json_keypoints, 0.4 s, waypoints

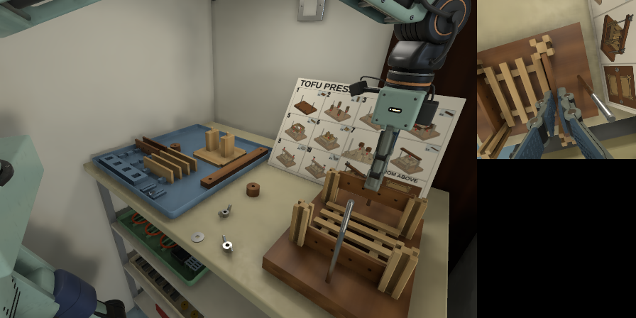R 677 -170 130, 0 0 -100, 93 36 0, 7. Base. Camera 232 -384 382, 45 77 -46, 87 -49 2
{"arm": {"points": [677.2, -170.1, 250.0, 664.3, -174.5, 130.0, 689.3, -165.0, 130.0]}, "base": [0.0, 0.0, 0.000]}

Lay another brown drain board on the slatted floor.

{"arm": {"points": [676.2, -171.1, 203.9, 666.7, -174.4, 83.9, 685.5, -167.3, 83.9]}, "base": [0.1, -0.7, 0.000]}
